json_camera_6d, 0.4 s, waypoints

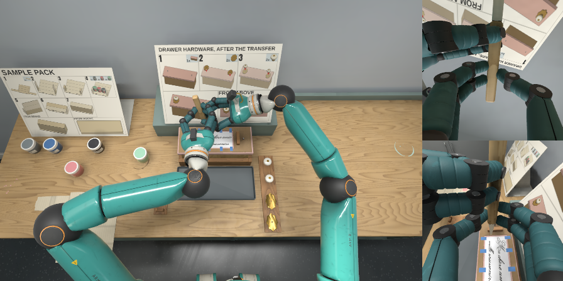R -18 -72 759, -90 19 40, -1 -91 42, 8, tips 0 -13 144, 12 13 144, -12 11 145. L -34 -88 712, 2 -80 59, -97 13 20, 10, tips 0 13 144, 12 -13 146, -12 -14 146. Base. Camera 956, 0 -42 -91
{"right": {"position": [-0.018, -0.072, 0.759], "rotation": [-0.438, -0.372, -0.819, -0.006, -0.909, 0.416], "gripper": 0.008, "thumb": [0.000, -0.013, 0.144], "index": [0.012, 0.013, 0.144], "middle": [-0.012, 0.011, 0.145]}, "left": {"position": [-0.034, -0.088, 0.712], "rotation": [0.233, 0.582, 0.779, -0.972, 0.126, 0.197], "gripper": 0.010, "thumb": [0.000, 0.013, 0.144], "index": [0.012, -0.013, 0.146], "middle": [-0.012, -0.014, 0.146]}, "base": [0.000, 0.000, 0.000]}

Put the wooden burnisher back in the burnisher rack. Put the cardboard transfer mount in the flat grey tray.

{"right": {"position": [-0.016, -0.072, 0.758], "rotation": [-0.435, -0.368, -0.822, -0.005, -0.912, 0.411], "gripper": 0.000, "thumb": [0.000, -0.011, 0.143], "index": [0.012, 0.010, 0.143], "middle": [-0.012, 0.009, 0.144]}, "left": {"position": [-0.037, -0.088, 0.714], "rotation": [0.233, 0.581, 0.780, -0.972, 0.126, 0.196], "gripper": 0.000, "thumb": [0.000, -0.011, 0.131], "index": [0.012, 0.009, 0.135], "middle": [-0.012, 0.008, 0.135]}, "base": [0.000, 0.000, 0.000]}
